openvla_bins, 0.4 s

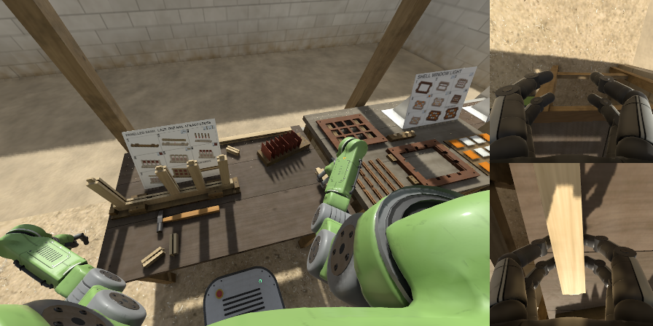R 407 97 855, 0 60 80, -97 19 -14, 32, tips 18 -28 146, 18 19 145, -18 22 146, -18 -26 146. L -678 366 704, -14 55 82, -25 -82 51, 50, tips 18 33 147, 18 -33 146, -18 -33 146, -18 33 147. Base. Head -14 53. Camera 1539, 0 -61 -80

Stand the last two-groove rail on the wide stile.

127 127 127 128 128 128 34 128 128 128 128 128 128 128 128 128 128 128 128 128 128 128 128 128 128 101 128 128 128 128 128 128 128 128 128 128 128 128 128 128 128 128 128
